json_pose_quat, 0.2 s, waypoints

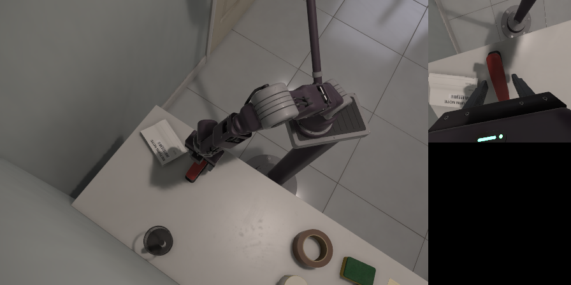R 460 34 855, 0 0 -100, -67 74 0, 64. Camera 574 325 1844, -16 -33 -93, -98 20 9
{"arm": {"position": [0.460, 0.034, 0.855], "rotation": [0.001, 0.361, -0.932, 0.001], "gripper": 0.064}}

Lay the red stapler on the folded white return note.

{"arm": {"position": [0.460, 0.034, 0.824], "rotation": [0.000, 0.361, -0.932, 0.001]}}
